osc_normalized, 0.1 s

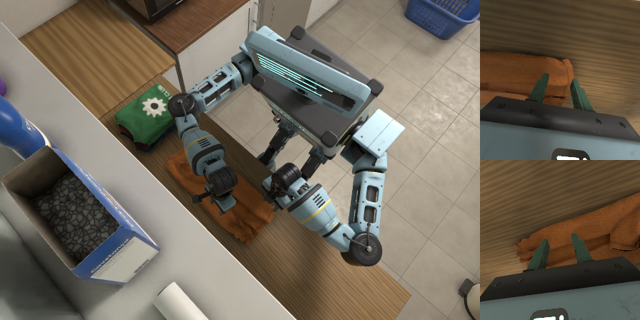R 521 1 996, 18 1 -98, -15 -99 -3, 44. L 373 128 974, 19 0 -98, 14 99 3, 43. Base. Camera 696 253 2134, -29 -26 -92, -70 72 2

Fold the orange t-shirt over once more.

[0.001, 0.034, -0.013, -0.003, 0.008, 0.042, 0.17, -0.008, -0.006, -0.009, -0.005, 0.018, 0.043, 0.16, 0.000, 0.000, 0.000]
